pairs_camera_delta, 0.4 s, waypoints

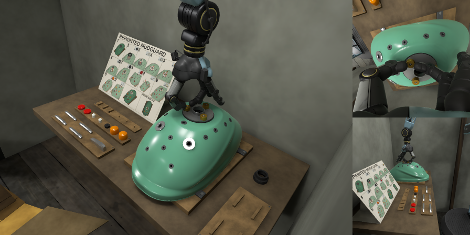R 36 -36 788, -7 82 57, 85 -25 47, 14, tips 0 -21 158, 30 115 164, 0 16 160, -30 115 165. Base. Camera 626, 7 -82 -57

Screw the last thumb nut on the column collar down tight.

position x=+0 y=+2 z=-1 rotation rx=-3.5 ry=+41.9 rz=+28.8 grip=-14 thumb thumb_x=+0 thumb_y=+7 thumb_z=-3 index index_x=+0 index_y=-6 index_z=+4 middle middle_x=+0 middle_y=-9 middle_z=-4 ring ring_x=+0 ring_y=+1 ring_z=-1 | base forward=+0 left=+0 turn_left=+0.0
